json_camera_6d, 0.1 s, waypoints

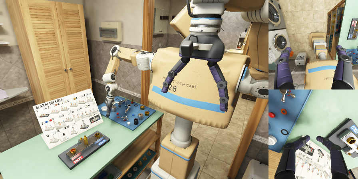R -200 199 1145, -17 90 41, -6 40 -91, 17, tips 0 -17 146, 0 17 147. L 145 16 374, -2 92 40, -77 -27 58, 126, tips 0 75 146, 0 -74 147. Base. Camera 759, 1 -91 -40
{"right": {"position": [-0.200, 0.199, 1.145], "rotation": [0.984, 0.175, 0.016, -0.057, 0.402, -0.914], "gripper": 0.017, "thumb": [0.000, -0.017, 0.146], "index": [0.000, 0.017, 0.147]}, "left": {"position": [0.145, 0.016, 0.374], "rotation": [-0.634, 0.293, -0.716, -0.773, -0.266, 0.576], "gripper": 0.126, "thumb": [0.000, 0.075, 0.146], "index": [0.000, -0.074, 0.147]}, "base": [0.000, 0.000, 0.000]}

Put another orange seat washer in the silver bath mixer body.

{"right": {"position": [-0.165, 0.191, 1.214], "rotation": [0.993, 0.108, -0.051, -0.090, 0.399, -0.912], "gripper": 0.017, "thumb": [0.000, -0.017, 0.146], "index": [0.000, 0.018, 0.146]}, "left": {"position": [0.145, 0.017, 0.374], "rotation": [-0.633, 0.307, -0.711, -0.774, -0.264, 0.575], "gripper": 0.126, "thumb": [0.000, 0.075, 0.146], "index": [0.000, -0.074, 0.147]}, "base": [0.000, 0.000, -0.001]}
